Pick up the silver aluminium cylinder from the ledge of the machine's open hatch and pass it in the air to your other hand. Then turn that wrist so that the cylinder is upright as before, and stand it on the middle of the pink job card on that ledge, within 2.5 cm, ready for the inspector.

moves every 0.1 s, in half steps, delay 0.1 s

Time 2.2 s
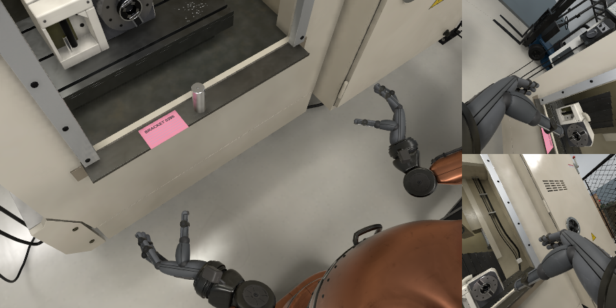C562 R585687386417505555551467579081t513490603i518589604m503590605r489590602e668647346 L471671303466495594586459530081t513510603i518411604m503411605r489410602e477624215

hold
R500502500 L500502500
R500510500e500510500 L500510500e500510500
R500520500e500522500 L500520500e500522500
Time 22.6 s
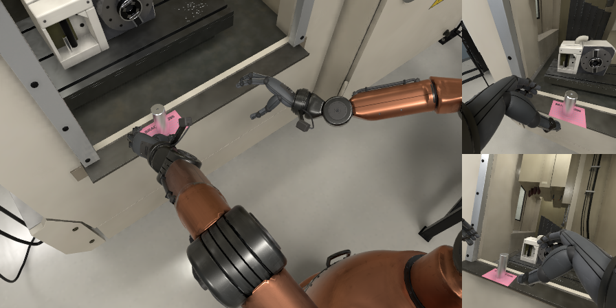C562 R513691390416554492457444571071t513497604i517581606m503581605r490581602e635658370 L458695368512572568599500483071t512503605i518419605m503419606r490419603e504615278

hold
hold
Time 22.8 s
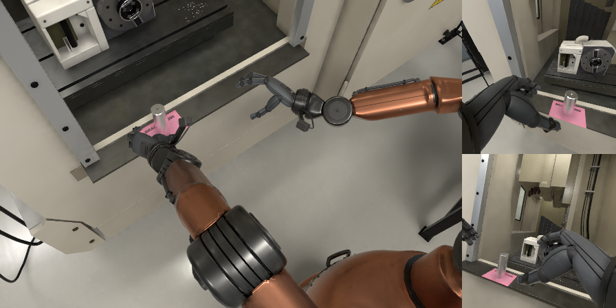C562 R513691390416554492457444571071t513497604i517581606m503581605r490581602e635658370 L458695368512572568599500483071t512503605i518419605m503419606r490419603e504615278

hold
hold
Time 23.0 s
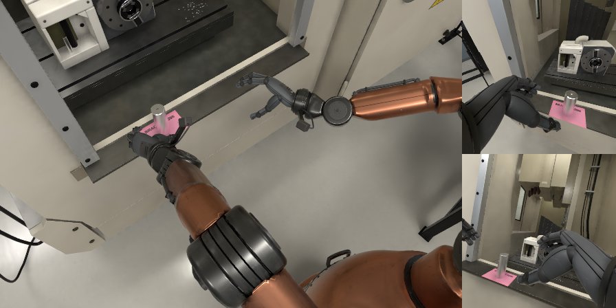C562 R513691390416554492457444571071t513497604i517581606m503581605r490581602e635658370 L458695368512572568599500483071t512503605i518419605m503419606r490419603e504615278

hold
hold
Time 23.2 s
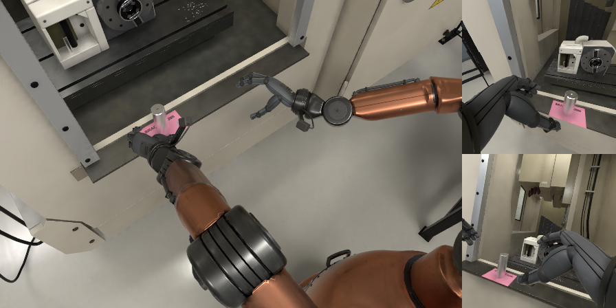C562 R513691390416554492457444571071t513497604i517581606m503581605r490581602e635658370 L458695368512572568599500483071t512503605i518419605m503419606r490419603e504615278

done
